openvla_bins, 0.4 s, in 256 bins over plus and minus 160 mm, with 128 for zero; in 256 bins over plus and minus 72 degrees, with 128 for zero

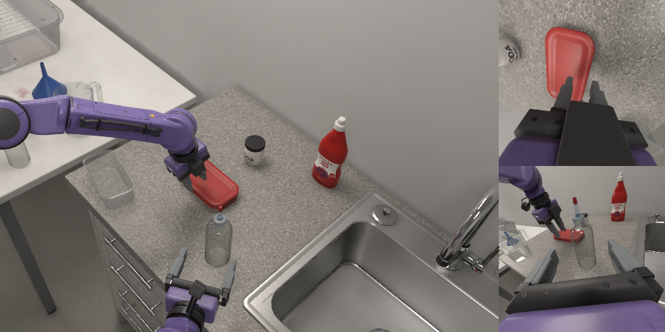R -86 197 987, 21 -60 77, 97 22 -10, 94. L -137 35 1208, 9 55 83, -71 62 -33, 34. Camera 975, 8 -68 -73

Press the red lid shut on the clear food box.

128 128 128 128 128 128 255 127 139 140 128 128 128 93
